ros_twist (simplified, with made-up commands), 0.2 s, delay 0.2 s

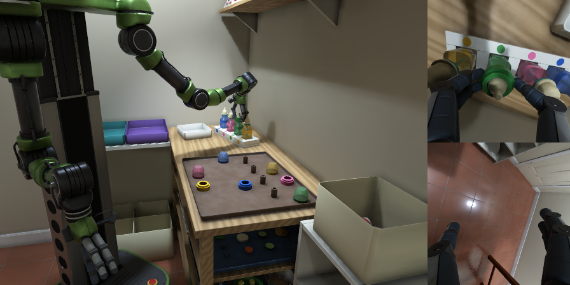R 471 -320 830, 66 -17 -73, 71 -18 68, 126, tips 0 -75 146, 12 74 147, -12 74 147. L 230 829 937, -1 3 -100, -92 39 2, 45, tips 0 31 145, 12 -31 146, -12 -32 147. Base. Camera 994 -642 1350, -51 80 -32, 84 54 0

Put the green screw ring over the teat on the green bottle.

right_twist: {linear: {x: 0.000, y: 0.000, z: 0.000}, angular: {x: 0.00, y: 0.00, z: 0.00}}
right_gripper: {position: 0.126}
right_thumb: {thumb_x: 0.000, thumb_y: 0.000, thumb_z: 0.000}
right_index: {index_x: 0.000, index_y: 0.000, index_z: 0.000}
right_middle: {middle_x: 0.000, middle_y: 0.000, middle_z: 0.000}
left_twist: {linear: {x: -0.002, y: -0.002, z: -0.004}, angular: {x: 0.00, y: -0.08, z: 0.00}}
left_gripper: {position: 0.030}
left_thumb: {thumb_x: 0.000, thumb_y: 0.000, thumb_z: 0.000}
left_index: {index_x: 0.000, index_y: 0.000, index_z: 0.000}
left_middle: {middle_x: 0.000, middle_y: 0.000, middle_z: 0.000}
cmd_vel: {linear: {x: 0.000, y: 0.000}, angular: {z: 0.00}}
